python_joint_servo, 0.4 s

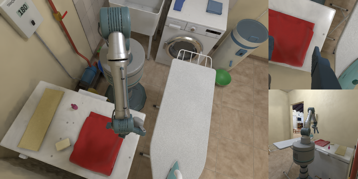R joints -23 27 102 0 51 23, 527 209 243, 0 0 -100, 0 100 0, 90. Torso joints 280. Camera 620 270 1092, -38 -10 -92, -31 95 2
arm.servo_j([-0.399, 0.473, 1.780, -0.001, 0.886, 0.400])
arm.gripper.move(0.090)
torso.move(0.280)

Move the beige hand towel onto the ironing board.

arm.servo_j([-0.336, 0.433, 1.870, -0.002, 0.839, 0.232])
arm.gripper.move(0.083)
